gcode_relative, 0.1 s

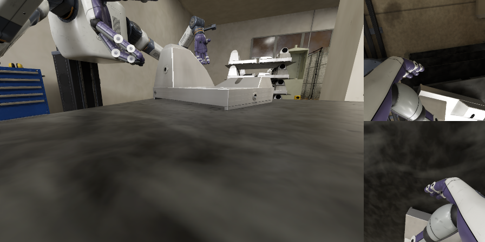R 516 -320 872, 87 39 -29, -18 -30 -94, 96, tips 15 -12 123, 21 106 124, 4 106 125, -13 107 122, -28 104 102. L 508 307 938, 48 -75 -45, 13 -44 89, 96, tips 15 12 123, 21 -106 124, 4 -106 125, -13 -107 122, -28 -104 102. Base. Camera 693 -592 767, -35 91 -24, 94 35 0

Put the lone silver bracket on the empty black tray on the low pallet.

T1 G91 G1 X6.2 Y16.4 Z-9.4 A2.5 B1.7 C-0.2 S96.0
T2 G91 G1 X-2.0 Y0.3 Z-22.1 A-1.7 B1.0 C0.8 S96.0
